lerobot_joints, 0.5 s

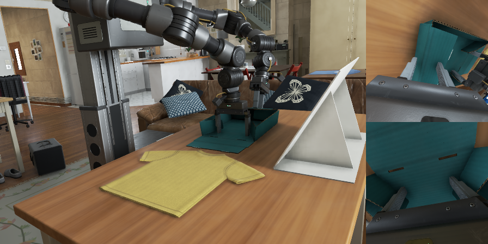R joints 69 -15 -114 51 -63 -4 75, 486 53 15, 0 0 -100, -100 10 0, 110. L joints 73 40 -106 79 -47 13 -56, 531 258 69, -3 -42 -91, -8 -90 42, 50. Torso joints 834. Base. Camera 862 -961 338, -49 84 -24, 87 49 -8
{"right_j1.pos": 68.9, "right_j2.pos": -15.2, "right_j3.pos": -114.3, "right_j4.pos": 50.6, "right_j5.pos": -63.3, "right_j6.pos": -4.4, "right_j7.pos": 74.7, "right_grip.pos": 100, "left_j1.pos": 72.8, "left_j2.pos": 39.9, "left_j3.pos": -106.0, "left_j4.pos": 79.0, "left_j5.pos": -46.8, "left_j6.pos": 12.5, "left_j7.pos": -55.6, "left_grip.pos": 46, "t1.pos": 834.5, "forward.pos": 0.0, "left.pos": 0.0, "turn_left.pos": 0.0}

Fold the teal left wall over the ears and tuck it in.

{"right_j1.pos": 67.6, "right_j2.pos": -16.0, "right_j3.pos": -115.4, "right_j4.pos": 47.9, "right_j5.pos": -62.0, "right_j6.pos": -3.9, "right_j7.pos": 73.4, "right_grip.pos": 100, "left_j1.pos": 73.7, "left_j2.pos": 35.8, "left_j3.pos": -110.0, "left_j4.pos": 81.2, "left_j5.pos": -49.6, "left_j6.pos": 2.9, "left_j7.pos": -50.3, "left_grip.pos": 32, "t1.pos": 833.7, "forward.pos": 0.0, "left.pos": 0.0, "turn_left.pos": 0.0}
